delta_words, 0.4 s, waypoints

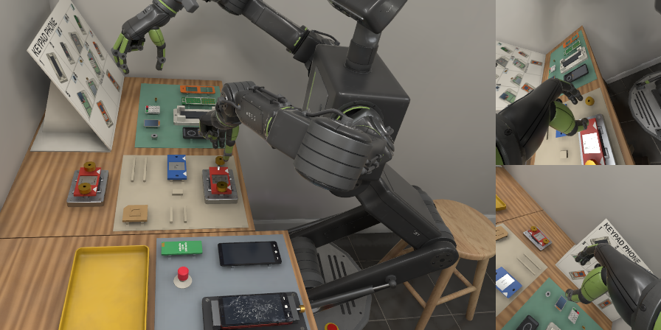R -198 435 925, 0 100 0, -92 0 -39, 62, tips 15 8 124, 24 85 125, 7 85 125, -10 41 66, -21 39 60. L 8 588 835, 0 100 -1, 36 -1 -93, 38, tips 15 -20 124, 23 -74 125, 6 -74 125, -10 -40 67, -21 -39 60. Camera 656, 7 60 80, 99 -12 0

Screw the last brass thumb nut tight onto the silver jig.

R down 1 open 1t500500500i500500500m500500500r500500500l500500499 L down 20 away 30 ccw 13 close 2t500500501i500502500m500501501r500500499l500500500
